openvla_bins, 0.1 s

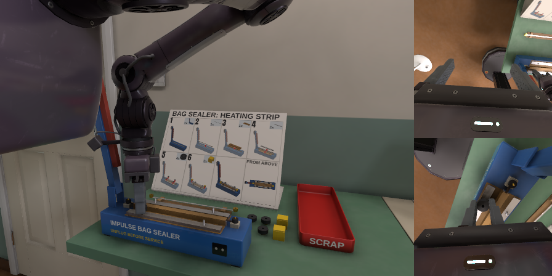R -148 150 584, 0 98 18, -17 -18 97, 23. L -388 -152 789, 0 98 18, 94 6 -33, 110. Base. Camera 341, 0 -98 -18

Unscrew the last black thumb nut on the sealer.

128 128 128 128 88 120 43 128 128 128 128 128 128 255 128 128 128
